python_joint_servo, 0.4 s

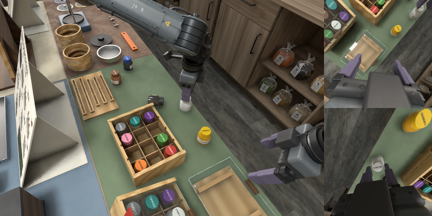R joints 41 11 -104 93 -67 -49 81, 192 -3 881, 0 0 -100, 100 -5 0, 38. L joints 30 40 -42 78 -80 -16 1, 430 228 969, -11 -41 -91, -97 25 0, 94. Torso joints 654. Base. Camera 711 61 1415, -61 -19 -77, -31 95 1
right.servo_j([0.724, 0.195, -1.821, 1.631, -1.168, -0.848, 1.411])
right.gripper.move(0.038)
left.servo_j([0.529, 0.690, -0.726, 1.370, -1.400, -0.278, 0.022])
left.gripper.move(0.094)
torso.move(0.654)
base.move(0.000, 0.000, 0.000)

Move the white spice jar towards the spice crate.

right.servo_j([0.717, 0.195, -1.841, 1.605, -1.105, -0.848, 1.354])
right.gripper.move(0.044)
